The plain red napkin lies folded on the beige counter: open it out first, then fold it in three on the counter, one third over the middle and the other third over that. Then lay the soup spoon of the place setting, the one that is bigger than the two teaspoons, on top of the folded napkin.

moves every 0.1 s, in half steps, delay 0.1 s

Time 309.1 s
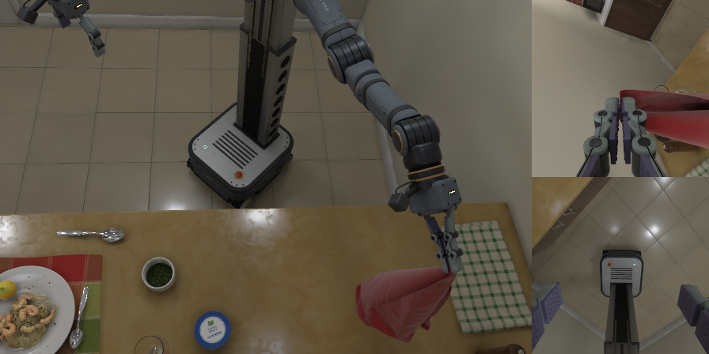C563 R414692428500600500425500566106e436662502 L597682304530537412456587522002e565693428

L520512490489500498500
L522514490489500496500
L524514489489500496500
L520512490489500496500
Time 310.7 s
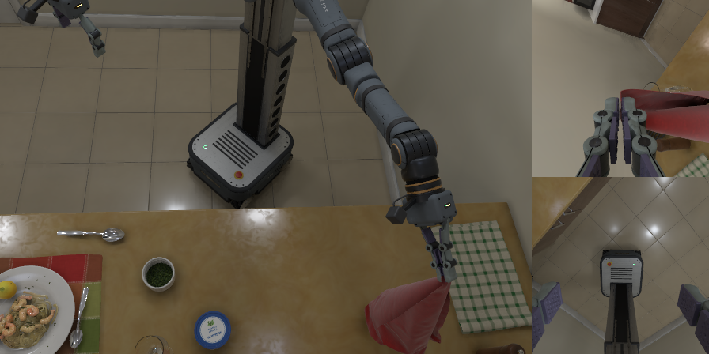C563 R414692428500600500425500566106e436662502 L597692304529543414455585528003e565694428

L436546559529500511500
L433550562526500509500
L433554562524500510500
L433556562522500508500
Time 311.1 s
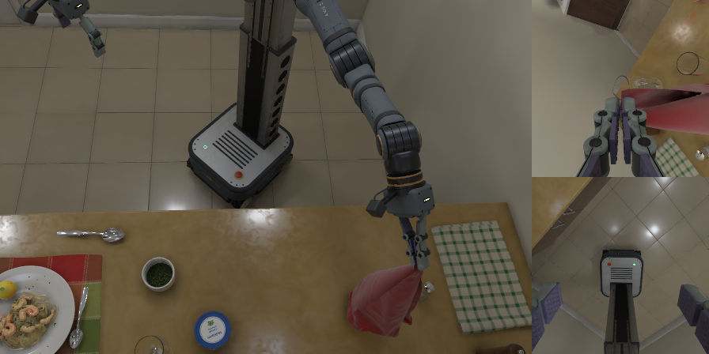C563 R414692428500600501425500566106e436662502 L588699311527557422451578539002e568699431

L434558562522500508500
L438558559520500506500
L440560558518502507500
L442562556518502507500
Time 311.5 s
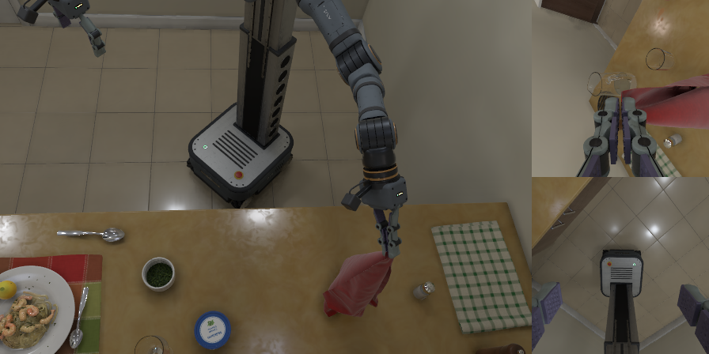C563 R414692428500600501425500566106e436662502 L578707319525565428448571547003e574703434

L442564556516502507500
L444564556518500507500
L444564556516500507500
L444564556516500507500
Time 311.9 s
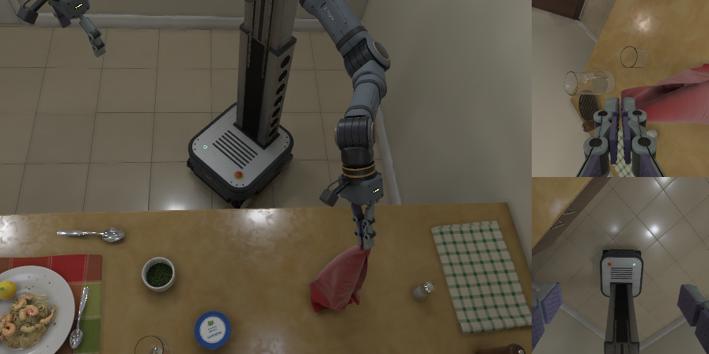C563 R414692428500600500425500566106e436662502 L569717326523571434446566553002e579704438

L444564556513500506500
L444562556511500504500
L446562555509500504500
L446562555509500502500
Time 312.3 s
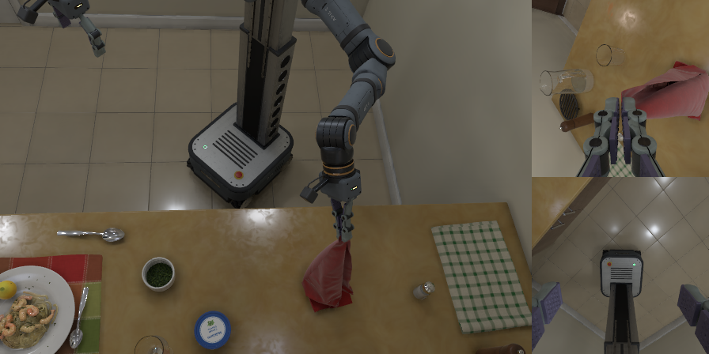C563 R414692428500600500425500566106e436662502 L560727334521576439444561557002e582704440

L446564555507500505500
L446564555507502503500
L445566553507502503500
L445564553507502503500
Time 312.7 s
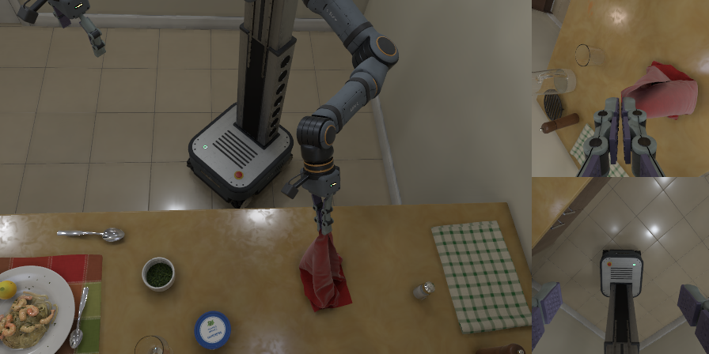C563 R414692428500600500425500566106e436662502 L552737341520579442444558559002e585705442

L447564553507500503500
L447564553507500503500
L447564551507500503500
L447564551
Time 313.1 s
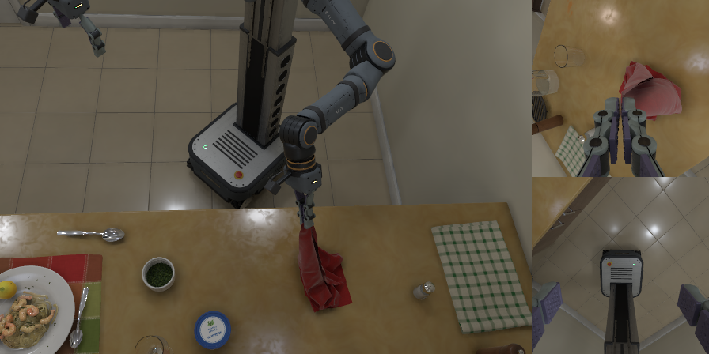C563 R414692428500600500425500566106e436662502 L544747348519581444443556561002e584710443

L445564551
L447564551502500502500
L445564551
L445564551
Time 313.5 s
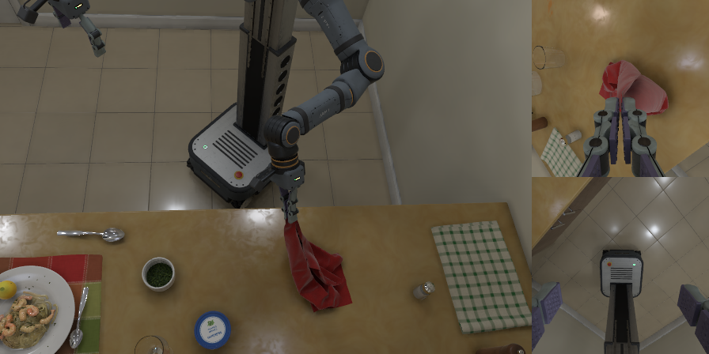C563 R414692428500600500425500566106e436662502 L535757355518582446443554562002e580721446

L445564551
L447564551
L447564551
L449564551
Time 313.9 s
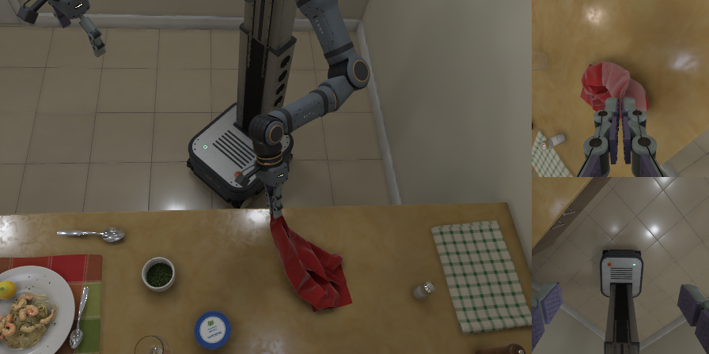C563 R414692428500600500425500566106e436662502 L527767362518582446443553562002e574732450

L446564549
L447564551
L447564551
L447564551
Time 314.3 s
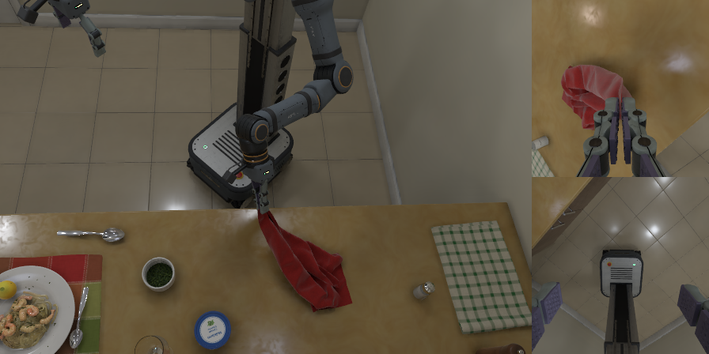C563 R414692428500600500425500566106e436662502 L519777369518582446443553562003e566743457

L447564551
L446564549
L446564549
L446564549
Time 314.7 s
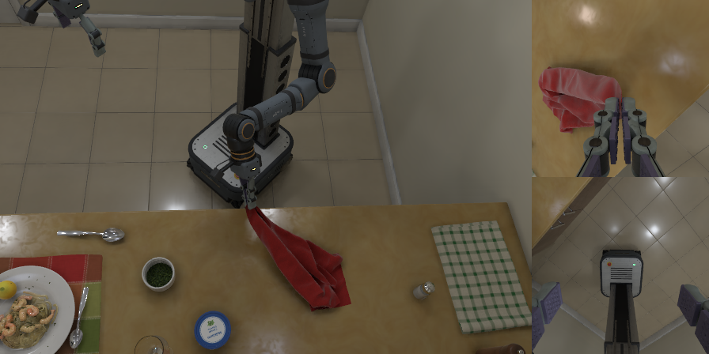C563 R414692428500600500425500566106e436662502 L511787376518582446443553562002e557752465

L447564551
L445564551
L443562552
L443560552
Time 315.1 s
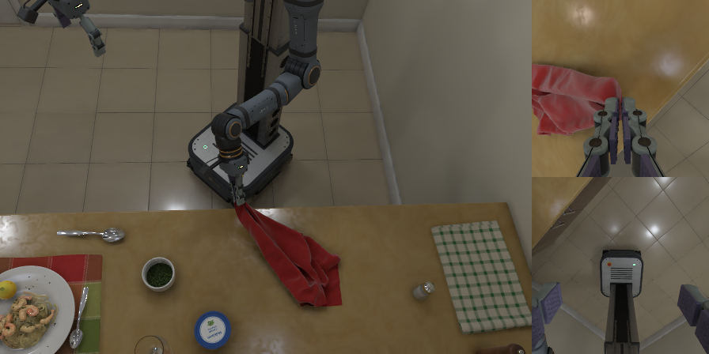C563 R414692428500600500425500566106e436662502 L503797383518582446443553562003e547758474

L440558550
L446554547
L451546544
L460536536
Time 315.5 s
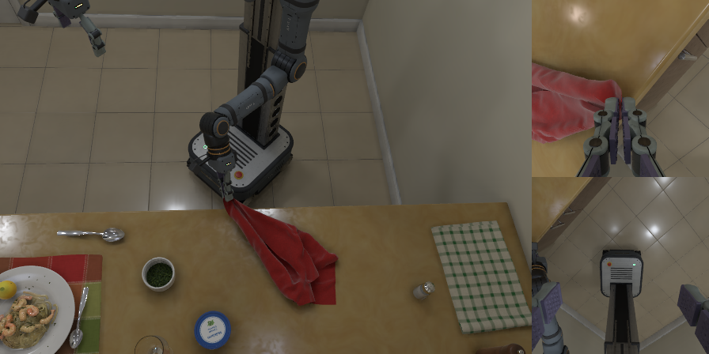C563 R414692428500600500425500566106e436662502 L495807390518582446443553562002e538761483

L471526530
L481516520
hold
hold
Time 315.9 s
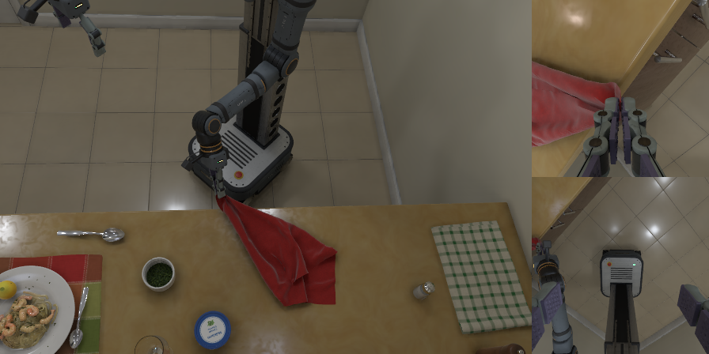C563 R414692428500600500425500566106e436662502 L489812395518582446443553562003e533762487

hold
hold
hold
hold
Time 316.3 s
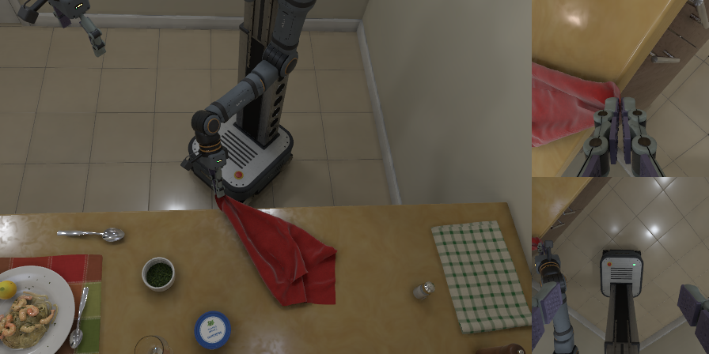C563 R414692428500600500425500566106e436662502 L489812395518582446443553562002e532762488

hold
L500496500
L502498498
hold
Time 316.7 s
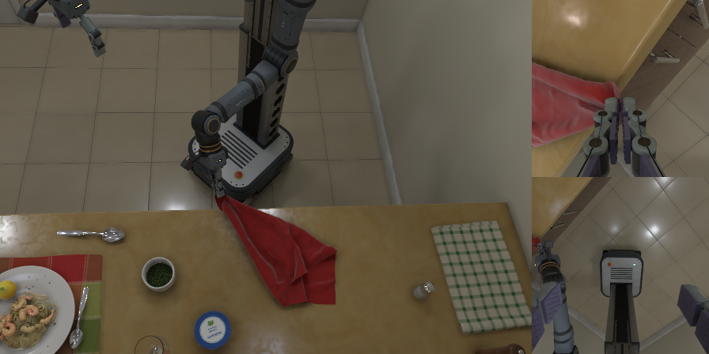C563 R414692428500600500425500566106e436662502 L489812395518582446443553562003e532762488

hold
hold
L500496502
hold
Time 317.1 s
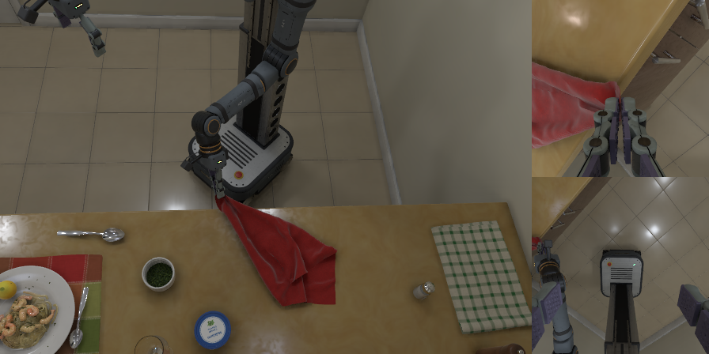C563 R414692428500600500425500566106e436662502 L489812394518582446443553562002e532762487

hold
hold
hold
hold
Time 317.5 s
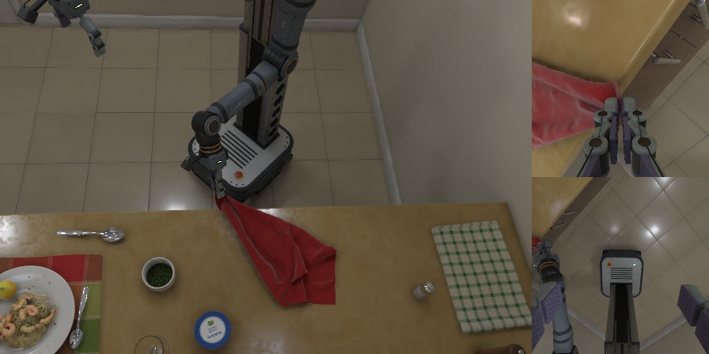C563 R414692428500600500425500566106e436662502 L489812394518582446443553562003e532762487

hold
hold
hold
hold
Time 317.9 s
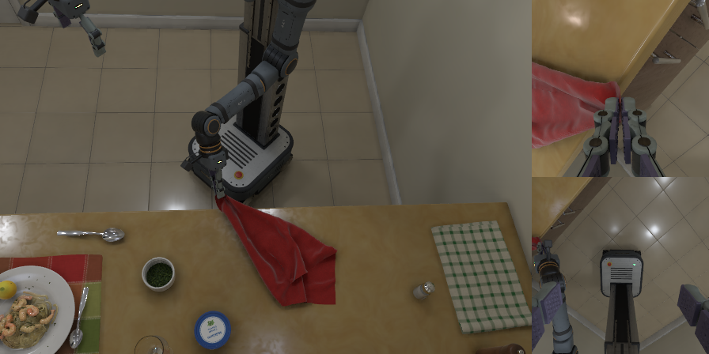C563 R414692428500600500425500566106e436662502 L489812394518582446443553562002e532762487

hold
hold
hold
hold
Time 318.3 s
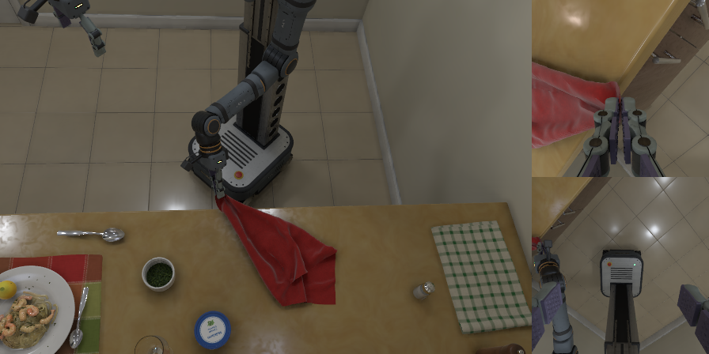C563 R414692428500600500425500566106e436662502 L489812394518582446443553562003e532762487

hold
hold
hold
hold
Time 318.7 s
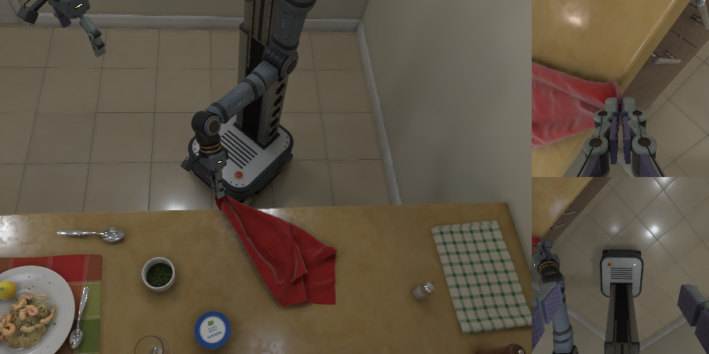C563 R414692428500600500425500566106e436662502 L489812394518582446443553562002e532762487

hold
hold
hold
hold
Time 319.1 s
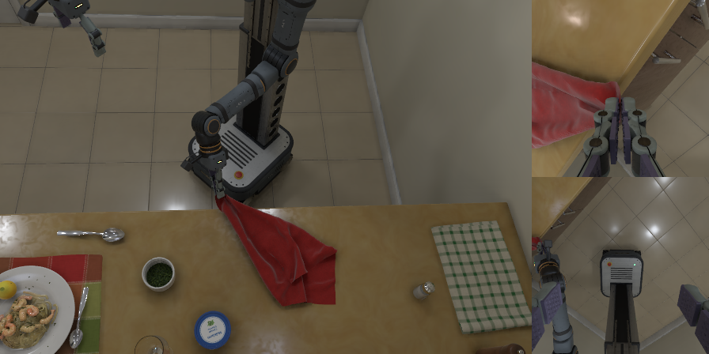C563 R414692428500600500425500566106e436662502 L489812394518582446443553562003e532762487

hold
hold
hold
hold
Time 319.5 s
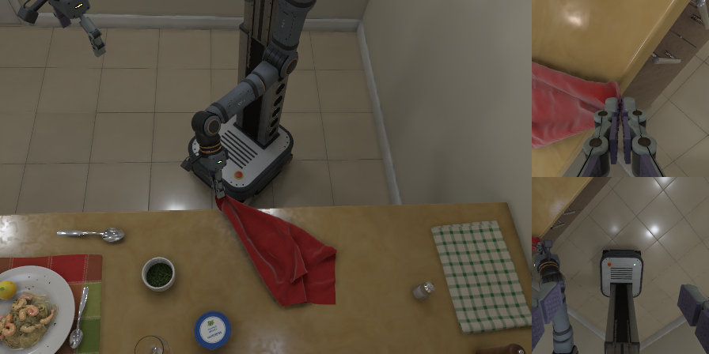C563 R414692428500600500425500566106e436662502 L489812394518582446443553562002e532762487

hold
hold
hold
hold
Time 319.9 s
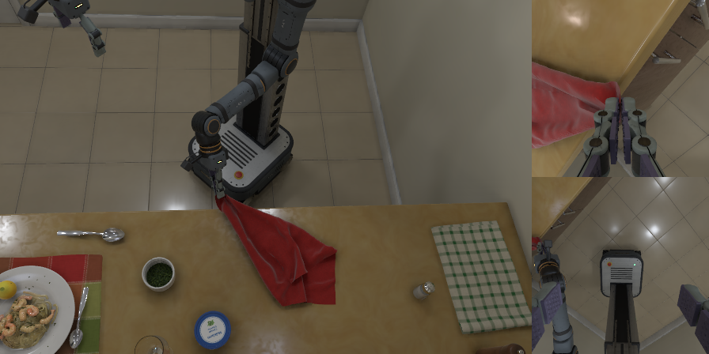C563 R414692428500600500425500566106e436662502 L489812394518582446443553562002e532762487

hold
hold
hold
hold
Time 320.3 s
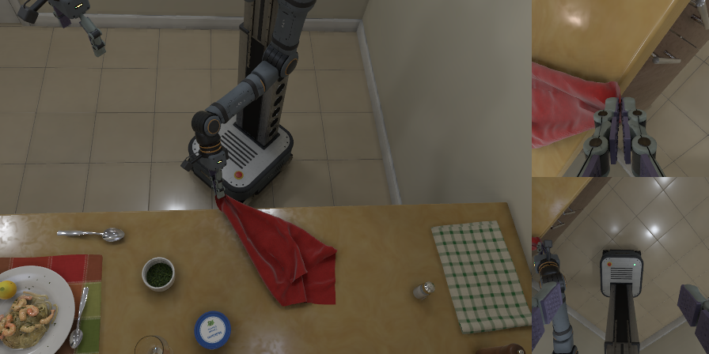C563 R414692428500600500425500566106e436662502 L489812394518582446443553562002e532762487

hold
hold
hold
hold
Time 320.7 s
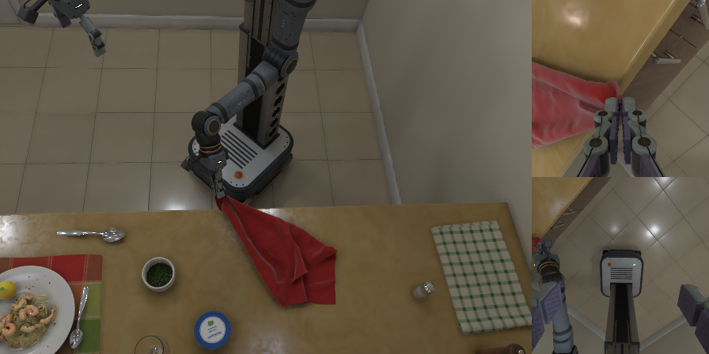C563 R414692428500600500425500566106e436662502 L489812394518582446443553562002e532762487

hold
hold
hold
hold
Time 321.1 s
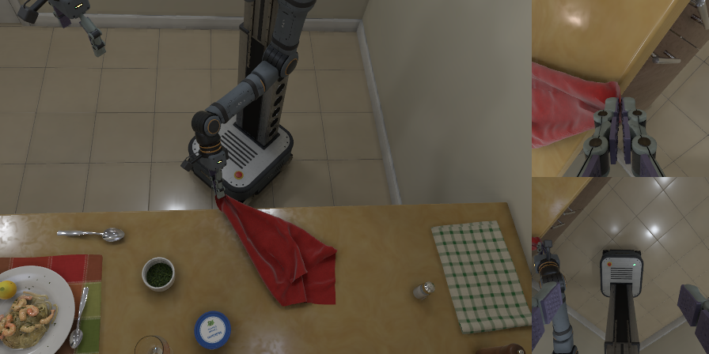C563 R414692428500600500425500566106e436662502 L489812394518582446443553562002e532762487

hold
hold
hold
hold
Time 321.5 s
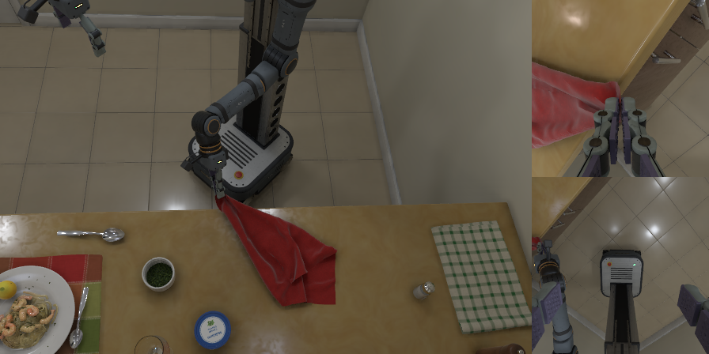C563 R414692428500600500425500566106e436662502 L489812394518582446443553562002e532762487

hold
hold
hold
hold
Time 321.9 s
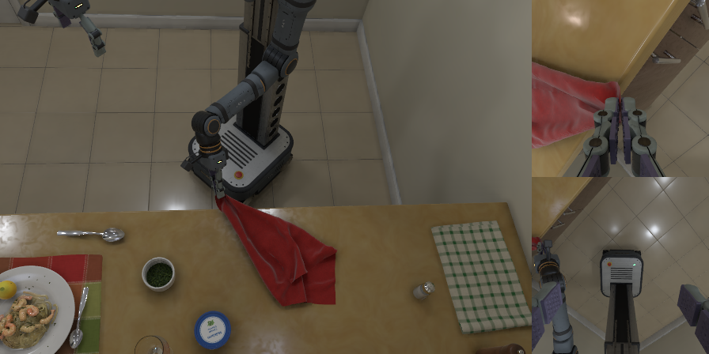C563 R414692428500600500425500566106e436662502 L489812394518582446443553562003e532762487

hold
hold
hold
hold
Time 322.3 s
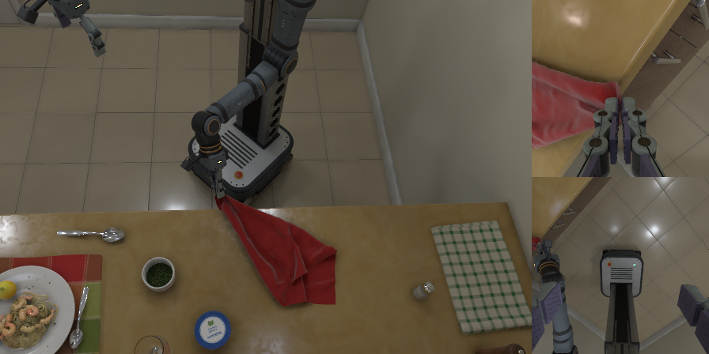C563 R414692428500600500425500566106e436662502 L489812394518582446443553562002e532762487

hold
hold
hold
hold
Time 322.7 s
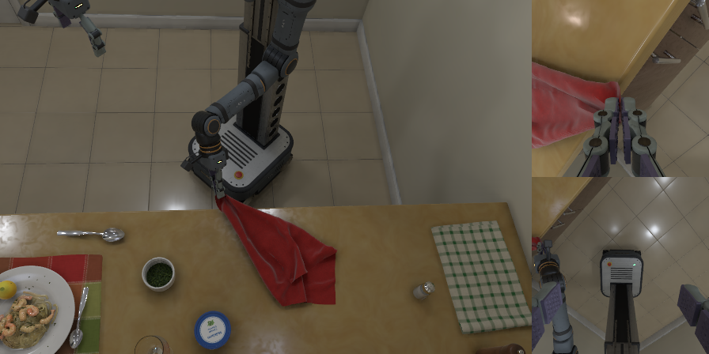C563 R414692428500600500425500566106e436662502 L489812394518582446443553562003e532762487

hold
hold
hold
hold
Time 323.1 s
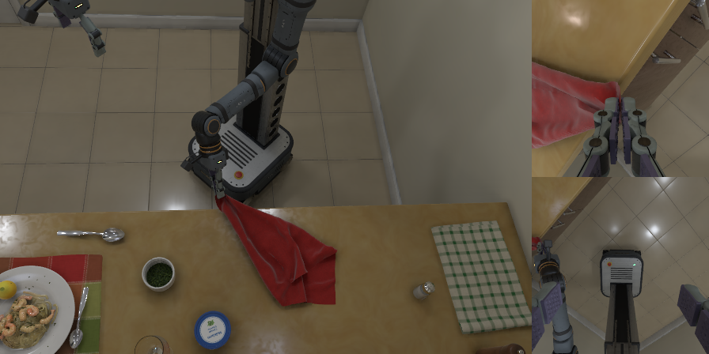C563 R414692428500600500425500566106e436662502 L489812394518582446443553562002e532762487

hold
hold
hold
hold
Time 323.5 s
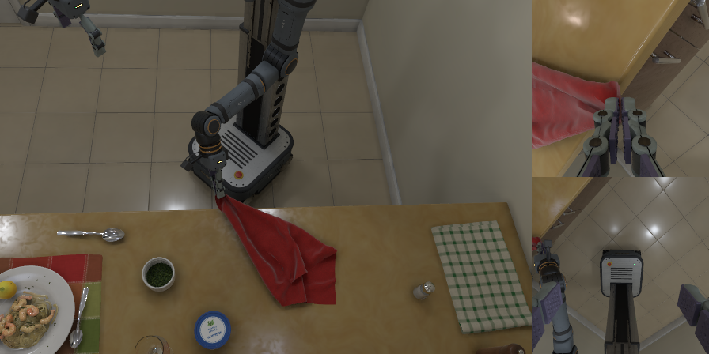C563 R414692428500600500425500566106e436662502 L489812394518582446443553562003e532762487

hold
hold
hold
hold
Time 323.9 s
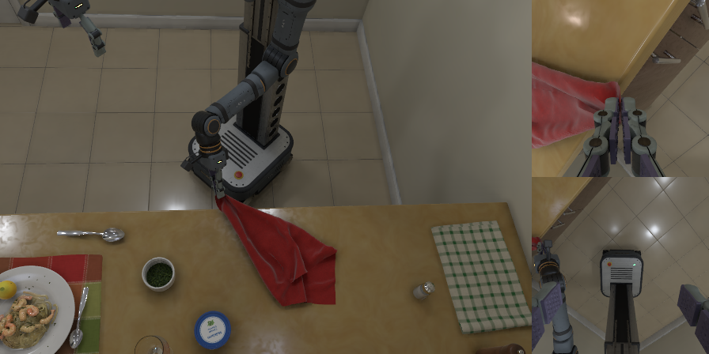C563 R414692428500600500425500566106e436662502 L489812394518582446443553562002e532762487

hold
hold
hold
hold
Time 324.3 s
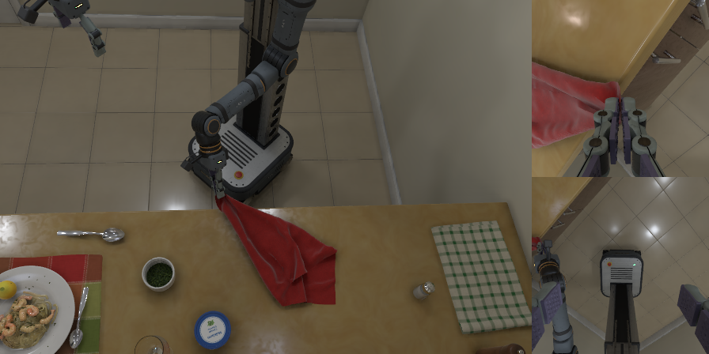C563 R414692428500600500425500566106e436662502 L489812394518582446443553562003e532762487

hold
hold
hold
hold
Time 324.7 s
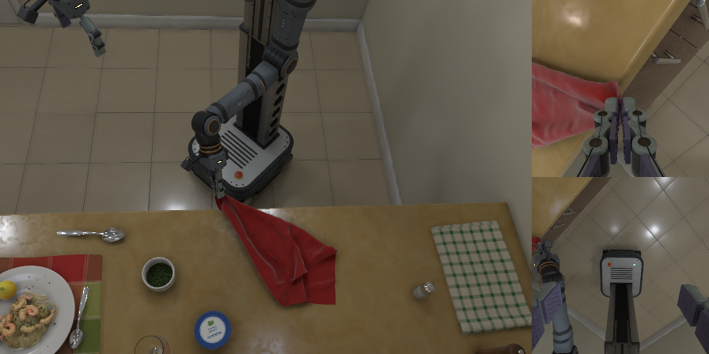C563 R414692428500600500425500566106e436662502 L489812394518582446443553562002e532762487

hold
hold
hold
hold
